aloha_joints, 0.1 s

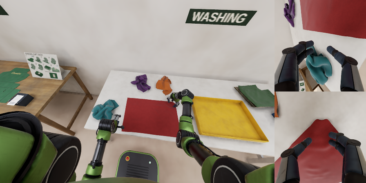R joints 11 22 73 36 -76 111, 641 -267 36, 3 -3 -100, -59 -81 0, 45, tips 0 -32 146, 12 30 147, -12 30 147. L joints 0 -30 130 1 -92 -3, 388 213 81, 74 -4 -67, -67 3 -74, 35, tips 0 26 145, 12 -25 146, -12 -25 146. Torso joints 643. Base. Head 8 52. Camera 107 10 862, 61 9 -79, 14 -99 0
[-0.002, -0.524, 2.269, 0.011, -1.607, -0.046, 0.27, 0.000, 0.026, 0.145, 0.012, -0.025, 0.146, -0.012, -0.025, 0.146, 0.188, 0.382, 1.266, 0.623, -1.322, 1.941, 0.35, 0.000, -0.032, 0.146, 0.012, 0.030, 0.147, -0.012, 0.030, 0.147, 0.643, 0.000, 0.000, 0.000, 0.140, 0.907]

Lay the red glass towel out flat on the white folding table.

[-0.002, -0.524, 2.269, 0.011, -1.607, -0.046, 0.27, 0.000, 0.027, 0.145, 0.012, -0.026, 0.146, -0.012, -0.026, 0.146, 0.179, 0.369, 1.267, 0.584, -1.247, 2.063, 0.48, 0.000, -0.041, 0.146, 0.012, 0.041, 0.147, -0.012, 0.041, 0.147, 0.643, 0.000, 0.000, 0.000, 0.140, 0.907]
